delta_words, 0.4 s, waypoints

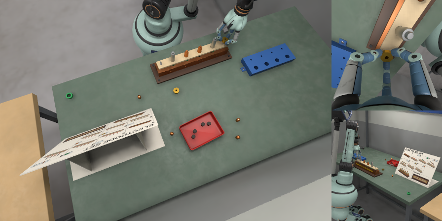R 273 660 571, -10 99 -3, -34 0 94, 24, tips 0 -20 146, 17 9 146, -17 10 146. Base. Camera 760, -2 95 30, 100 2 0

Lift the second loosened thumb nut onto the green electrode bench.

R right 1 up 33 near 5 cw 2 close 15t500512494i485492492m513491493 B500500500
